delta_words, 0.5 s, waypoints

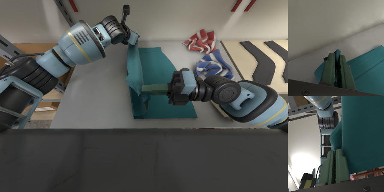R 6 248 147, -100 6 2, 6 100 -1, 3. L -53 330 553, 31 55 78, 82 25 -51, 6. Base. Head 0 63. Camera 1190, 0 89 46, 100 0 0

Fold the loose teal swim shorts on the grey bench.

R right 40 down 39 tipnear 1 ccw 3 tipright 8 close 3 L right 26 down 19 away 2 tipnear 3 cw 1 tipleft 3
